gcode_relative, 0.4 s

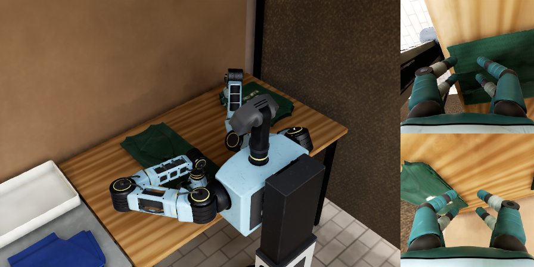R 587 -359 199, 34 -20 -92, 51 86 0, 34, tips 19 -25 131, 19 25 131, -19 25 131, -19 -25 131. L 284 92 88, 0 0 -100, 98 -18 0, 33, tips 19 25 131, 19 -25 131, -19 -25 131, -19 25 131. Base. Camera -633 753 1364, 62 -46 -64, -63 -78 -4

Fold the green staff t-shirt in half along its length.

T1 G91 G1 X-0.5 Y-0.4 Z4.2 A-0.7 B-0.6 C0.1 S34.0
T2 G91 G1 X-3.8 Y7.3 Z-2.0 A0.3 B-0.3 C6.4 S33.4
